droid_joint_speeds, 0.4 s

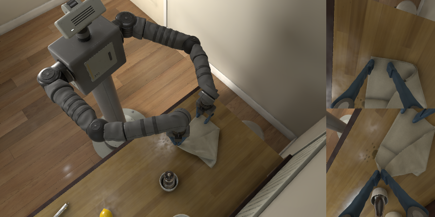R joints 93 9 -86 61 -128 117 -117, 633 -25 111, 0 0 -100, 77 64 0, 2. L joints 78 31 -75 76 -142 118 -89, 628 204 20, 0 0 -100, 100 -4 0, 41. Camera 892 -400 1315, -32 34 -88, 75 66 -1

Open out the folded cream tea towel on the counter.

[0.00, 0.00, 0.00, 0.00, 0.00, 0.00, 0.00, 0.97, 0.01, -0.03, -0.01, -0.08, 0.01, -0.02, -0.03, 0.61]
